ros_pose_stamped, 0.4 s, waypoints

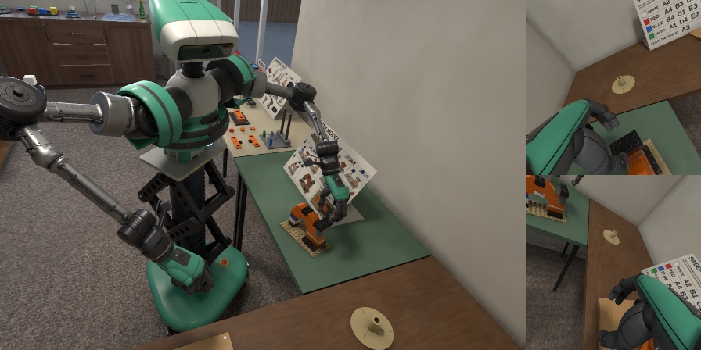R 339 -400 187, 0 0 -100, 93 37 0, 49, tips 15 15 125, 23 79 125, 6 79 125, -10 40 66, -21 39 59. L 537 68 175, -4 -16 -99, -91 41 -3, 43, tips 15 -18 124, 24 -75 125, 7 -76 125, -10 -40 66, -21 -39 60. Base. Camera 649 -727 884, -34 72 -60, 86 50 11
right_pose: {position: {x: 0.3388, y: -0.4001, z: 0.1874}, orientation: {x: -0.560, y: -0.828, z: 0.000, w: 0.000}}
right_gripper: {position: 0.0494}
right_thumb: {thumb_x: 0.0146, thumb_y: 0.0147, thumb_z: 0.1249}
right_index: {index_x: 0.0233, index_y: 0.0790, index_z: 0.1255}
right_middle: {middle_x: 0.0063, middle_y: 0.0792, middle_z: 0.1249}
right_ring: {ring_x: -0.0102, ring_y: 0.0399, ring_z: 0.0663}
right_little: {little_x: -0.0209, little_y: 0.0387, little_z: 0.0594}
left_pose: {position: {x: 0.5375, y: 0.0681, z: 0.1751}, orientation: {x: 0.542, y: -0.836, z: 0.058, w: 0.060}}
left_gripper: {position: 0.0427}
left_thumb: {thumb_x: 0.0153, thumb_y: -0.0177, thumb_z: 0.1244}
left_index: {index_x: 0.0238, index_y: -0.0753, index_z: 0.1251}
left_middle: {middle_x: 0.0068, middle_y: -0.0755, middle_z: 0.1255}
left_ring: {ring_x: -0.0102, ring_y: -0.0402, ring_z: 0.0657}
left_little: {little_x: -0.0214, little_y: -0.0386, little_z: 0.0597}
base: {forward: 0.0000, left: 0.0000, turn_left: 0.000}

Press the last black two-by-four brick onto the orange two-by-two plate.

right_pose: {position: {x: 0.3387, y: -0.4000, z: 0.1874}, orientation: {x: -0.560, y: -0.828, z: 0.000, w: 0.000}}
right_gripper: {position: 0.0495}
right_index: {index_x: 0.0233, index_y: 0.0786, index_z: 0.1255}
right_middle: {middle_x: 0.0062, middle_y: 0.0786, middle_z: 0.1250}
right_ring: {ring_x: -0.0103, ring_y: 0.0398, ring_z: 0.0662}
right_little: {little_x: -0.0207, little_y: 0.0387, little_z: 0.0595}
left_pose: {position: {x: 0.5323, y: 0.0555, z: 0.2070}, orientation: {x: 0.550, y: -0.832, z: 0.057, w: 0.054}}
left_gripper: {position: 0.0775}
left_thumb: {thumb_x: 0.0152, thumb_y: 0.0013, thumb_z: 0.1244}
left_index: {index_x: 0.0238, index_y: -0.0950, index_z: 0.1252}
left_middle: {middle_x: 0.0058, middle_y: -0.0952, middle_z: 0.1255}
left_ring: {ring_x: -0.0102, ring_y: -0.0403, ring_z: 0.0649}
left_little: {little_x: -0.0212, little_y: -0.0386, little_z: 0.0598}
